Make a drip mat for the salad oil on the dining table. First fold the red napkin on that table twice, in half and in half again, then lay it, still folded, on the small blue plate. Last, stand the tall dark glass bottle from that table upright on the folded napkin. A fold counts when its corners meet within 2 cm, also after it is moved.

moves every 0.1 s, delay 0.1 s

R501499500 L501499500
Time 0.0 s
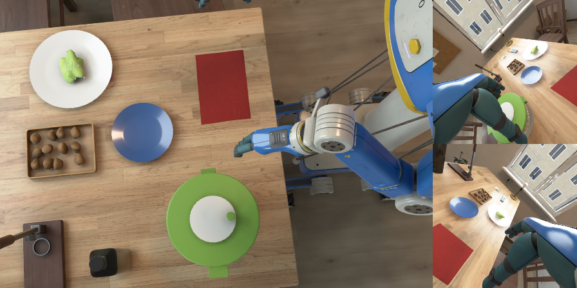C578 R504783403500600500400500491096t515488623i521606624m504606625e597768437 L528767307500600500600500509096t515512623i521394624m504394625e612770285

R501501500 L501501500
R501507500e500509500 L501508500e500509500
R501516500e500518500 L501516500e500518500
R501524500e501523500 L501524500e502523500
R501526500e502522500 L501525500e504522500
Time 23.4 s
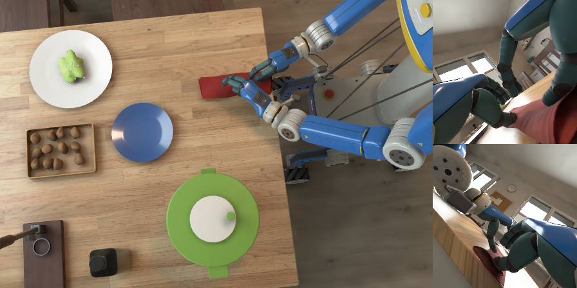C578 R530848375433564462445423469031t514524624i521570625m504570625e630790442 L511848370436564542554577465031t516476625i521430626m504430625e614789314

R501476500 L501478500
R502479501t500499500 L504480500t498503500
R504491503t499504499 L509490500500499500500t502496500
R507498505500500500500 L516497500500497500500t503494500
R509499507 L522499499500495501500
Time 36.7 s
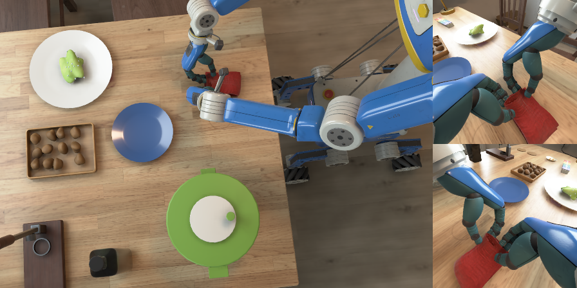C578 R493848377549583474416538462018t515531624i521563625m504563625e558770436 L495847365541583537591462484018t515470624i521436625m504437625e573770322

R484491498499500510500 L484492498499500510500
R483490498498500514500t500497500i500503500m500503500 L483490499499500513500t500503500i500498500m500497500
R490488500498500516500t500495500i500505500m500506500 L491488499498500516500t500505500i500495500m500494500
R500484501498500517500 L500484500498500518500m500495500
R509481500498500519500 L509481501498500519500
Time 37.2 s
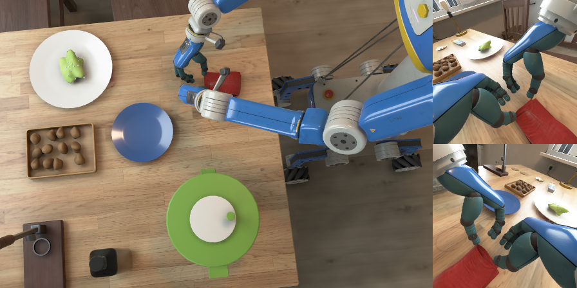C578 R485844376533590471410521461026t515527624i521567625m504567625e560772439 L488844364525590536596479484026t515474624i521433625m504433625e576772320

R514479501498500520500 L513479501498500520500
R516480501498500521500 L515480502498500521500
R516484501497500522500 L516484502499500521500
R518489501497500522500 L518489501498500522500
R521493503497500522500 L521493501498500523500
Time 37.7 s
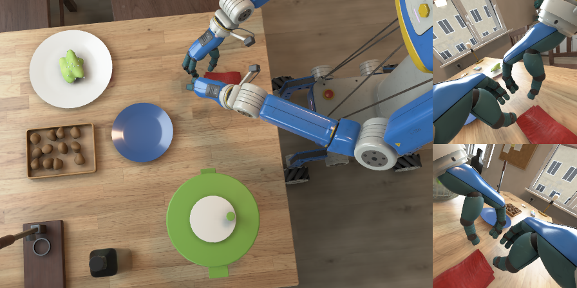C578 R490835377496594467410482461031t515524624i521569625m504570625e578783451 L493835365488594531597517484031t515476624i521430625m504430625e596783313

R527495504497500523500 L526495501498500523500
R532497505498500524500 L532496501498500524500
R537497506498500524500 L536497500498500524500
R541499506497500525500 L541499500498500525500
R545500508497500526500 L544500500497500526500
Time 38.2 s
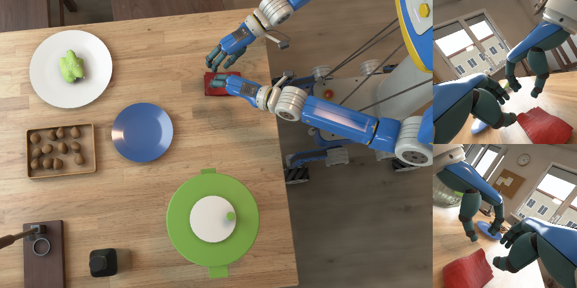C578 R502833379462585463423449463031t515524624i521570625m504570625e605790454 L505833365454585527584551483031t515476624i521430625m504430625e623790316

R547501508497499526500 L547501500497500526500
R536501506498499519500 L535501500498500519500
R517501503499500509500 L517501500
L502501501500500502500
hold
